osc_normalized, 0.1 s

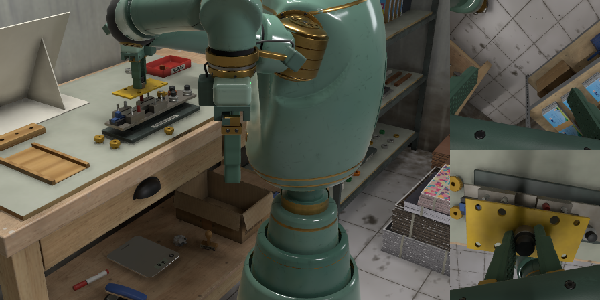R 427 -123 140, 1 0 -100, -22 -98 0, 24. L 184 578 276, 0 0 -100, 0 100 0, 110. Base. Camera 181 1317 638, 2 -90 -43, -100 -1 -1

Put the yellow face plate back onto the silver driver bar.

[0.000, 0.000, 0.000, 0.000, 0.000, 0.000, 0.76, 0.000, 0.000, 0.000, 0.000, 0.000, 0.000, -1.00, 0.000, 0.000, 0.000]
